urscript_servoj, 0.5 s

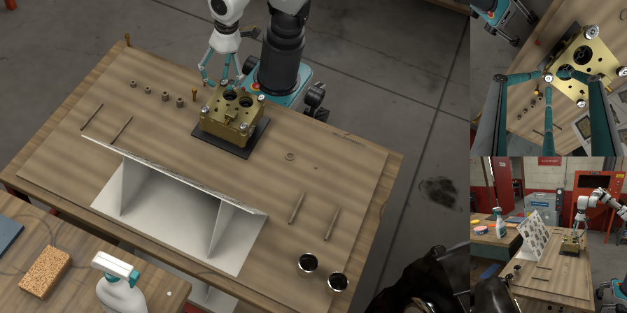R joints 137 18 -97 105 119 -86 69, 563 49 126, 0 0 -100, 96 27 0, 37, tips 0 -25 200, 22 13 199, -22 13 200. Torso joints 154. Base. Camera 1451 535 1250, -51 -24 -83, -51 86 7
servoj([2.3941, 0.3218, -1.6919, 1.8378, 2.0763, -1.4974, 1.1957])
rq_move(201)
set_thumb([0.000, -0.025, 0.200])
set_index([0.022, 0.013, 0.199])
set_middle([-0.022, 0.013, 0.200])
set_torso([0.154])
set_base([0.000, 0.000, 0.0000])

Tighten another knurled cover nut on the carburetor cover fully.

servoj([2.3923, 0.3219, -1.6927, 1.8364, 2.0750, -1.4971, 1.1941])
rq_move(232)
set_thumb([0.000, -0.017, 0.200])
set_index([0.013, 0.008, 0.199])
set_middle([-0.012, 0.007, 0.200])
set_base([0.000, 0.000, 0.0001])
